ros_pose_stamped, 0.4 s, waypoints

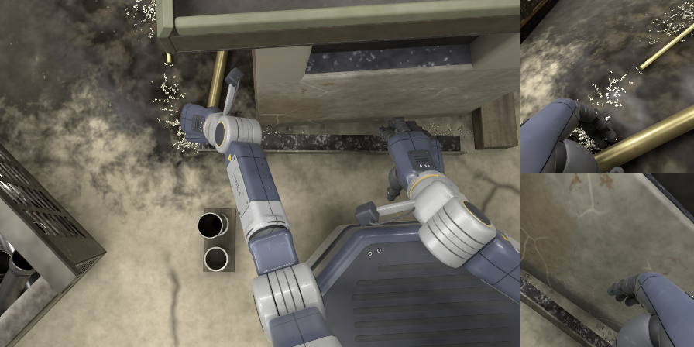R 359 39 227, 0 0 -100, 100 0 0, 96, tips 15 -12 123, 21 106 124, 4 106 125, -13 107 122, -28 104 102. L 513 370 21, 24 -18 -95, -24 -96 12, 30, tips 15 -25 124, 24 -70 125, 6 -70 125, -10 -40 66, -21 -39 59. Camera 283 262 978, 9 0 -100, -6 -100 -1
right_pose: {position: {x: 0.3593, y: 0.0393, z: 0.2273}, orientation: {x: -0.707, y: -0.708, z: 0.001, w: 0.000}}
right_gripper: {position: 0.0960}
right_thumb: {thumb_x: 0.0149, thumb_y: -0.0120, thumb_z: 0.1231}
right_index: {index_x: 0.0211, index_y: 0.1056, index_z: 0.1243}
right_middle: {middle_x: 0.0039, middle_y: 0.1063, middle_z: 0.1253}
right_ring: {ring_x: -0.0126, ring_y: 0.1067, ring_z: 0.1216}
right_little: {little_x: -0.0282, little_y: 0.1043, little_z: 0.1022}
left_pose: {position: {x: 0.5134, y: 0.3697, z: 0.0211}, orientation: {x: 0.982, y: -0.111, z: 0.132, w: 0.076}}
left_gripper: {position: 0.0297}
left_thumb: {thumb_x: 0.0153, thumb_y: -0.0255, thumb_z: 0.1236}
left_index: {index_x: 0.0235, index_y: -0.0703, index_z: 0.1251}
left_middle: {middle_x: 0.0061, middle_y: -0.0701, middle_z: 0.1248}
left_ring: {ring_x: -0.0100, ring_y: -0.0401, ring_z: 0.0655}
left_little: {little_x: -0.0209, little_y: -0.0394, little_z: 0.0593}

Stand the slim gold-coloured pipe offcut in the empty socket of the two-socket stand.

right_pose: {position: {x: 0.3593, y: 0.0392, z: 0.2272}, orientation: {x: -0.707, y: -0.708, z: 0.001, w: 0.000}}
left_pose: {position: {x: 0.5132, y: 0.3695, z: 0.0193}, orientation: {x: 0.982, y: -0.111, z: 0.131, w: 0.076}}
left_gripper: {position: 0.0368}
left_thumb: {thumb_x: 0.0148, thumb_y: -0.0199, thumb_z: 0.1253}
left_index: {index_x: 0.0233, index_y: -0.0714, index_z: 0.1259}
left_middle: {middle_x: 0.0062, middle_y: -0.0715, middle_z: 0.1254}
left_ring: {ring_x: -0.0100, ring_y: -0.0406, ring_z: 0.0659}
left_little: {little_x: -0.0210, little_y: -0.0389, little_z: 0.0597}
